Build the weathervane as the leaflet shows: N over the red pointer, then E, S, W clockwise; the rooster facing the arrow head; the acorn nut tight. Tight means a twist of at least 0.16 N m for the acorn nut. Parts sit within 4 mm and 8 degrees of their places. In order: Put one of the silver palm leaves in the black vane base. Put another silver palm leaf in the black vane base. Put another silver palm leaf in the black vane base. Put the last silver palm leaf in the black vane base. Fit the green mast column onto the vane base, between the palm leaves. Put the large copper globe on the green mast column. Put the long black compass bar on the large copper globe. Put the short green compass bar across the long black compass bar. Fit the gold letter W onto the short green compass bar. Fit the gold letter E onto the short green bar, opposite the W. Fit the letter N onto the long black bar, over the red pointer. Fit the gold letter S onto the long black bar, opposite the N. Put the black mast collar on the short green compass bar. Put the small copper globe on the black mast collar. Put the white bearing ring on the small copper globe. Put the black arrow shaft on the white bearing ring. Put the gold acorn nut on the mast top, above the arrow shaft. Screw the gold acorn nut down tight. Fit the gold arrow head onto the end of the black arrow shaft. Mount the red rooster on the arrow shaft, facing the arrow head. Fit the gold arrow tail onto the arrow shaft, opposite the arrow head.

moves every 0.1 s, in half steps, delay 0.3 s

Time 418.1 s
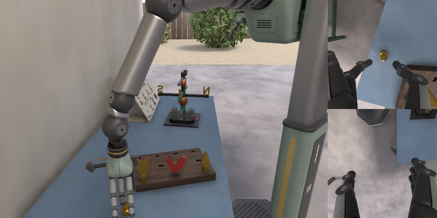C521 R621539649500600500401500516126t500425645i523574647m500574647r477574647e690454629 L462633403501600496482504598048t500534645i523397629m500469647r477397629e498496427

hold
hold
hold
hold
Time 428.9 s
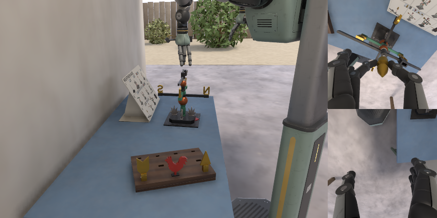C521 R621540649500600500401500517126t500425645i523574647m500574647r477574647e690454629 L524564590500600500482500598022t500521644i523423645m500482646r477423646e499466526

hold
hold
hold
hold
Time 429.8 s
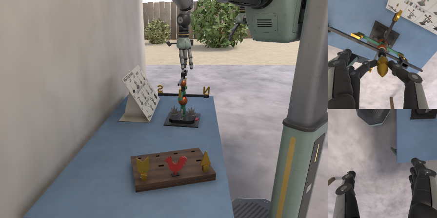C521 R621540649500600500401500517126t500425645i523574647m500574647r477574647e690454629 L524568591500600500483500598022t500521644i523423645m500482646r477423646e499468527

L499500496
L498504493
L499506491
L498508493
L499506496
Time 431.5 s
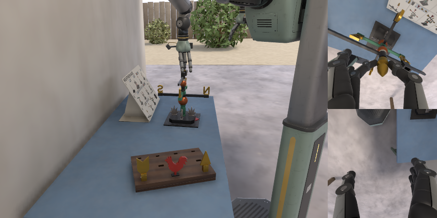C521 R621540649500600500401500516126t500425645i523574647m500574647r477574647e690454629 L524572590500600500483500598021t500521644i523423645m500482646r477423646e499470527

L499498496t500489496m500517493
Lt500486495m500520492
hold
hold
hold
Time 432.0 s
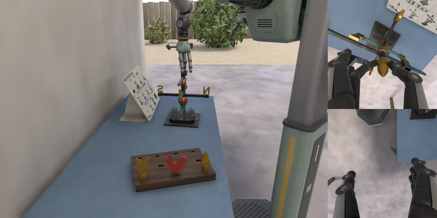C521 R621540649500600500401500517126t500425645i523574647m500574647r477574647e690454629 L524572590500600500483500598021t500522644i523423645m500483646r477423646e499470527

hold
Lt500487495m500519492
Lt500490497m500514495
L499500497
hold
L499502496t500488496m500517494
Lt500486495m500520492
L499500497t500484494m500523490
Lt500481492m500526487
Lt500479491m500530485
Lt500477490m500533483
L499500496
hold
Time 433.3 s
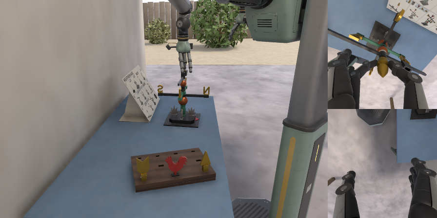C521 R621540649500600500401500516126t500425645i523574647m500574647r477574647e690454629 L524572590500600500483500598021t500521644i523423645m500483646r477423646e499470527

hold
Lt500480492m500530485
Lt500484494m500525489
Lt500486495m500521491
Lt500488496m500519492
Lt500489497m500517494
Lt500490497m500515494
Lt500491497m500514495
Lm500513495
Lt500491497
Lt500492497
Lm500512496
hold
hold
Lt500492498
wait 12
L499500497500502500500
L499500497500514500500
L501500498502526501500
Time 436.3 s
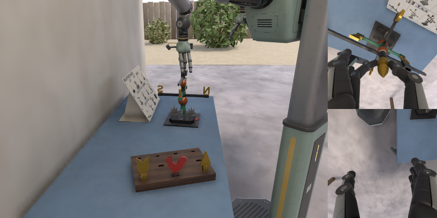C521 R621540649500600500401500516126t500425645i523574647m500574647r477574647e690454629 L524572590500600500483500598022t500522645i523423645m500483646r477423646e499470527

L501500498502530501500
L499500497500532500500
L501500496500532500500
L501500496500530500500
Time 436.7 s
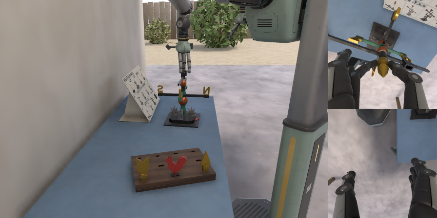C521 R621540649500600500401500516126t500425645i523574647m500574647r477574647e690454629 L524572590499600501495499600022t500522645i523423645m500483646r477423646e499470527

L501500496500530500500
L499500496500532500500
L499500496500530500500
L501500496500530500500
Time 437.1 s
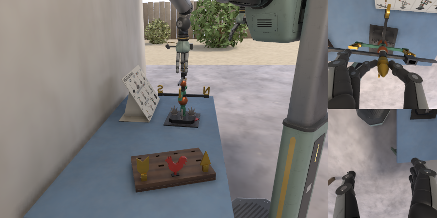C521 R621540649500600500401500516126t500425645i523574647m500574647r477574647e690454629 L524572590499600500521500598022t500522645i523423645m500483646r477423646e499468527

L501500496500530500500
L499502497500530500500
L499500497500532500500
L499500496500532500500
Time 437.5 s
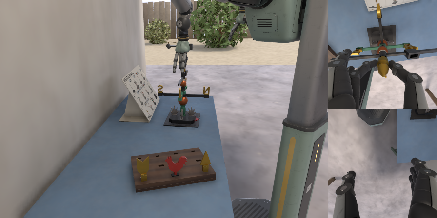C521 R621540649500600500401500516126t500425645i523574647m500574647r477574647e690454629 L524572590499600500543500590022t500522645i523423645m500483646r477423646e500466528

L499502496500530500500
L499500497500528500500t500493498m500510497
L499500497500530500500t500492497m500511496
L501500496500528500500
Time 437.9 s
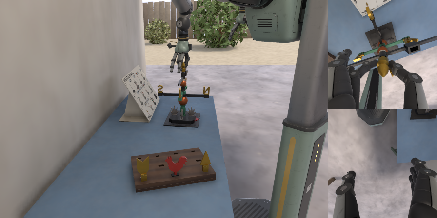C521 R621540649500600500401500516126t500425645i523574647m500574647r477574647e690454629 L523572590499600500563500577022t500522645i523423645m500483646r477423646e501465528

L501500496500516500500
Lt500492498
L499500496
hold
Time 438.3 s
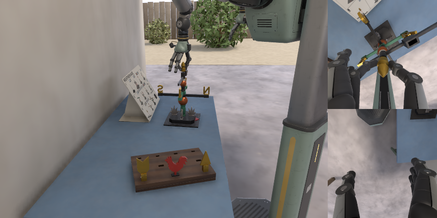C521 R621540649500600500401500516126t500425645i523574647m500574647r477574647e690454629 L524572590499600500576500565022t500522644i523423645m500483646r477423646e501464529

L499500496500506500500
L499500496500528500500
L501500498500550500500
L501500498500560500500
L501500496500562500500
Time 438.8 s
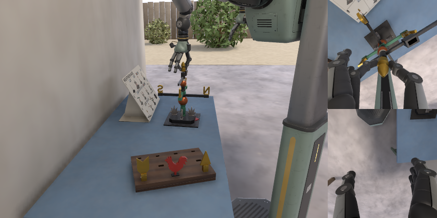C521 R621540649500600500401500516126t500425645i523574647m500574647r477574647e690454629 L523572590500600500579500561022t500522645i523423645m500483646r477423646e502463529

L501500496500562500500
L501500498500560500500
L501500496500562500500
L501500496500562500500t500493498m500509497
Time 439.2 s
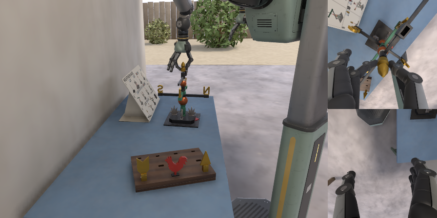C521 R621540649500600500401500516126t500425645i523574647m500574647r477574647e690454629 L524572591500600500598500521022t500522645i523423645m500483646r477423646e503460530

L501500496500556500500m500511497
L499500496500532500500t500492498m500512496
hold
hold
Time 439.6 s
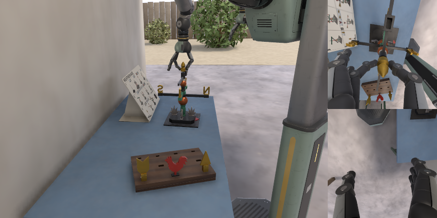C521 R621540649500600500401500516126t500425645i523574647m500574647r477574647e690454629 L524572591499600500597501474022t500522645i523423645m500483646r477423646e506457531

L499498496500500500500t500495498m500508497
Lt500499499m500503499
Lt500501500m500499500
hold
Lt500501500m500499500
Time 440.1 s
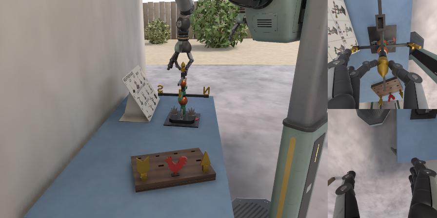C521 R621540649500600500401500516126t500425645i523574647m500574647r477574647e690454629 L524572591499600500594500465024t500523645i523423645m500481646r477423646e506457531

Lt500501500m500499500
Lt500504500m500497500
Lm500497500
Lt500502500i500494497m500496500r500494497
Li500486492r500486492
Li500481489r500483489
Li500484490r500484489
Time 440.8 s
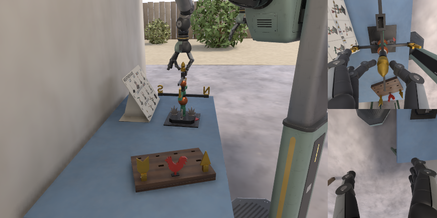C521 R621540649500600500401500516126t500425645i523574647m500574647r477574647e690454629 L524572591499600500594500466032t500527645i523422645m500477646r477421645e506457531

Li500489491m500499500r500489492
Li500494495r500492494
Li500496496r500495496
hold
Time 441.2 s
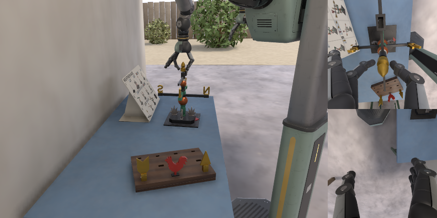C521 R621540649500600500401500516126t500425645i523574647m500574647r477574647e690454629 L524572591499600500594500466033t500527645i523403634m500476646r477404634e506457531

Li500496497
Li500498498r500499499
Li500497497
hold
hold
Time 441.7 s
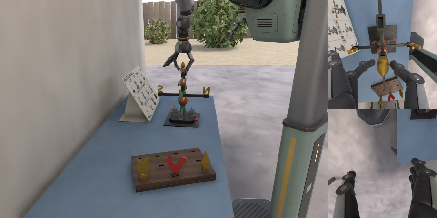C521 R621540649500600500401500516126t500425645i523574647m500574647r477574647e690454629 L524572591499600500594500466034t500527645i523399631m500475646r477398630e506457531

L501500498500494500500
L501500498500472500500
L501498496500450500500
L500498494502440501500
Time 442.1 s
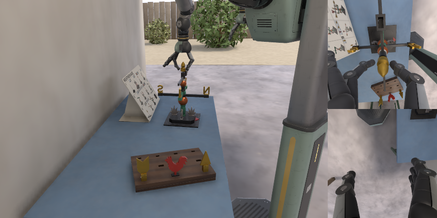C521 R621540649500600500401500516126t500425645i523574647m500574647r477574647e690454629 L524572591499600500595500467034t500527645i523398629m500475646r477398629e506457531

L499498496502440501500
L501498496501438498500
L501500496501438498500
L499500496500440500500
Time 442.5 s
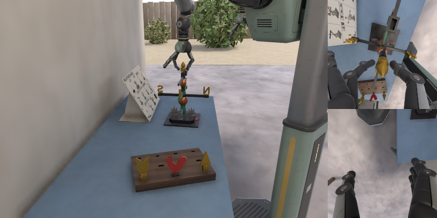C521 R621540649500600500401500516126t500425645i523574647m500574647r477574647e690454629 L524572591499600500600501508034t500527645i523397629m500475646r477398629e504460530

L501498496500440500500
L501498496500438500500
L499498497500440500500
L499500497500440500500
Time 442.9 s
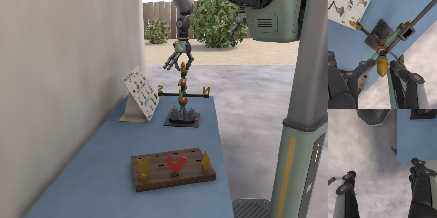C521 R621540649500600500401500516126t500425645i523574647m500574647r477574647e690454629 L524572590500600500585500553034t500527645i523397629m500475646r477398629e501464529

L499498496500440500500
L501498496500438500500
L499498496502438501500
L499500496502440501500
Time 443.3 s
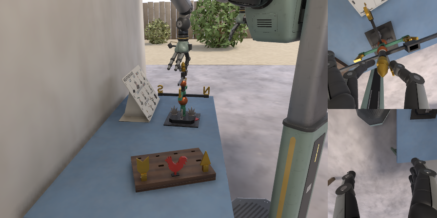C521 R621540649500600500401500516126t500425645i523574647m500574647r477574647e690454629 L524572590500600500553500585034t500527645i523397629m500475646r477398629e500468528

L501500496500440500500
L501498498500440500500
L501498498501440498500
L501500498500440500500
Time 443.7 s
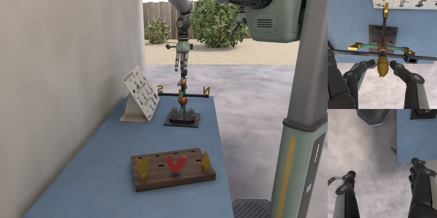C521 R621540649500600500401500516126t500425645i523574647m500574647r477574647e690454629 L524572590500600500508500600034t500527645i523397629m500475646r477398629e498471527

L499498497500440500500
L499498496500440500500
L499498496500440500500
L501500496500440500500
